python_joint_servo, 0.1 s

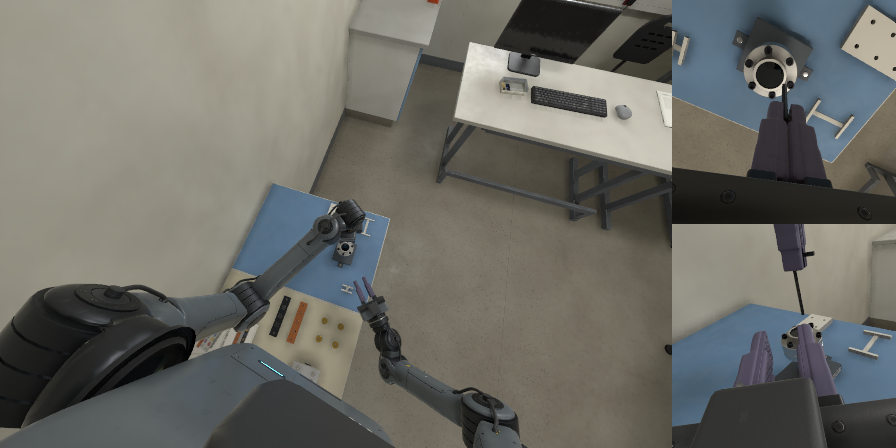R joints 21 25 -118 64 68 18 55, 308 -20 181, 62 79 0, 79 -62 0, 24. L joints 4 -3 -17 92 -10 -96 -36, 431 100 214, 0 0 -100, 90 45 0, 4. Torso joints 727. Base. Camera 207 25 1012, 29 16 -94, 47 -88 0
right.servo_j([0.369, 0.432, -2.051, 1.126, 1.189, 0.316, 0.963])
right.gripper.move(0.024)
left.servo_j([0.064, -0.044, -0.305, 1.605, -0.170, -1.683, -0.634])
left.gripper.move(0.004)
torso.move(0.727)
base.move(0.000, 0.000, 0.000)

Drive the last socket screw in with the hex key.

left.servo_j([0.108, -0.048, -0.298, 1.565, -0.120, -1.682, -0.567])
left.gripper.move(0.000)
